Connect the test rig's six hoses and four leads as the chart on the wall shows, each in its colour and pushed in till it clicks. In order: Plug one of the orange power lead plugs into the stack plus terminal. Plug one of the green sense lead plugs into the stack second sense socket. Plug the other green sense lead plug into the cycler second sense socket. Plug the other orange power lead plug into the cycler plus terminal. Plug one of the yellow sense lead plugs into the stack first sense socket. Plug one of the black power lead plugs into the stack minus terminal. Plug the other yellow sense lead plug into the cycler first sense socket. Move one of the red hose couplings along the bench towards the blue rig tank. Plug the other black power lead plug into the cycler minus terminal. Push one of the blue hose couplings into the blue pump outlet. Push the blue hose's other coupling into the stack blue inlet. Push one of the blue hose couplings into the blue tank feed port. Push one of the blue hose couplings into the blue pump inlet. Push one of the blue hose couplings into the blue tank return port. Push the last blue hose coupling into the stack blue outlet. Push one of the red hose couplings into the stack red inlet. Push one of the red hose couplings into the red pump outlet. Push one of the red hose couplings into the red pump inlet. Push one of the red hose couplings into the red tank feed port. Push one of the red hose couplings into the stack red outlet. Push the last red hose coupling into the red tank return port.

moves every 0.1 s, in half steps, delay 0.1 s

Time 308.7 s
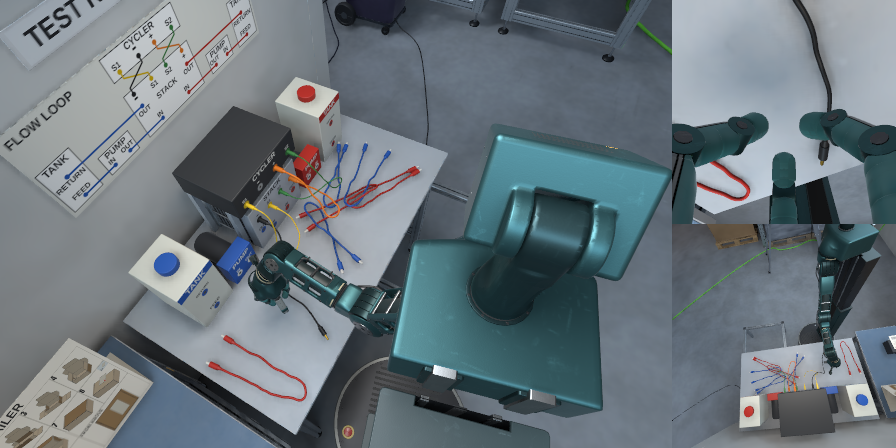C560 R441781346513599489599488505028t500478652i519511653m481511653e506724319

R506472489
hold
hold
hold
R497500501498486499500
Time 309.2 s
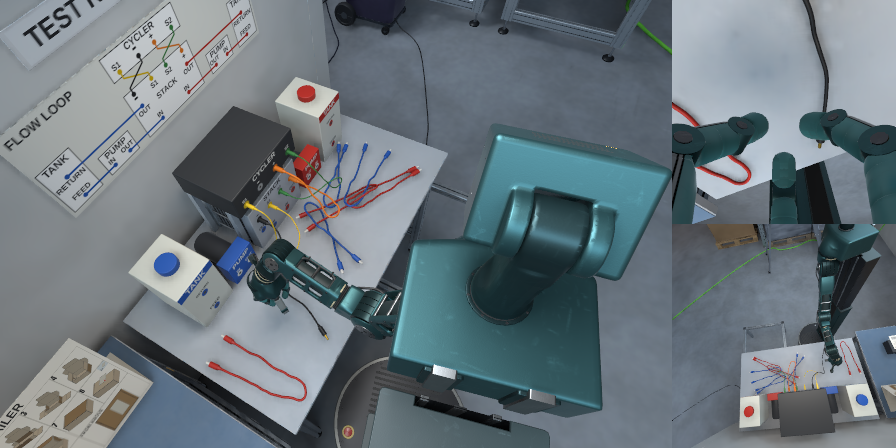C560 R442776345513598488599487505028t500478652i519511653m481511653e507725318

R496500500498472499500
R496500500500458500500
R496500500498448499500
R494500500498442499500
R494500500498440499500
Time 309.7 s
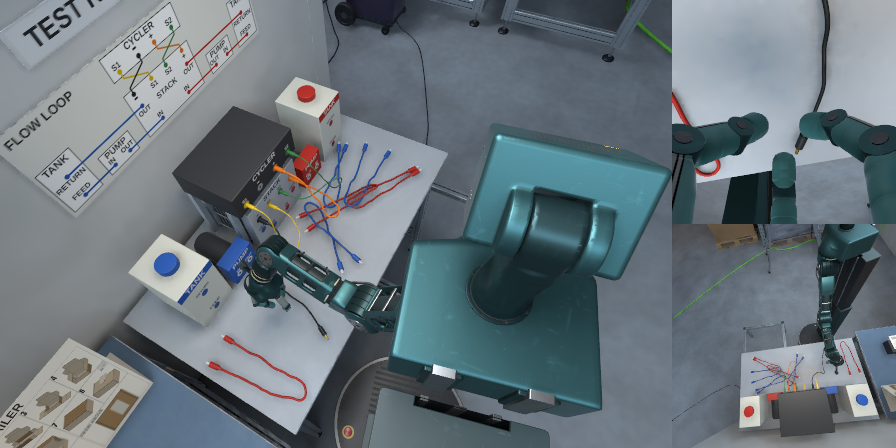C560 R441776345517598492592487538028t500478652i519511653m481511653e504722320

R494500498498440499500
R494498498498442499500
R495498496496444499500
R497500497496446499500
R497500497498456499500
